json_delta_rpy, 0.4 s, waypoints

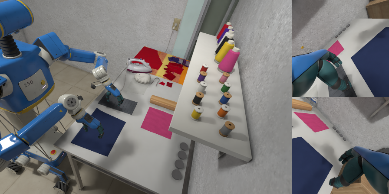R 551 -109 155, -1 0 -100, 100 0 -1, 64, tips 15 8 125, 21 86 126, 4 86 126. L 537 175 116, -1 0 -100, -100 0 1, 64, tips 15 -8 125, 21 -86 126, 4 -86 126. Base. Camera 843 -543 917, -10 73 -68, 94 29 16

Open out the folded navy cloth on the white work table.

{"right": {"position": {"x": 21.4, "y": 1.2, "z": -67.1}, "rotation": {"roll": 0.0, "pitch": 0.1, "yaw": 0.5}, "grip": 0.67, "thumb": {"thumb_x": 0.2, "thumb_y": -0.3, "thumb_z": 0.0}, "index": {"index_x": 0.0, "index_y": 0.2, "index_z": 0.0}}, "left": {"position": {"x": 36.2, "y": -60.1, "z": -29.8}, "rotation": {"roll": 0.0, "pitch": -0.4, "yaw": 0.5}, "grip": 0.67, "thumb": {"thumb_x": 0.2, "thumb_y": 0.3, "thumb_z": 0.0}, "index": {"index_x": 0.0, "index_y": -0.2, "index_z": 0.0}}, "base": {"forward": 0.0, "left": 0.1, "turn_left": 0.0}}
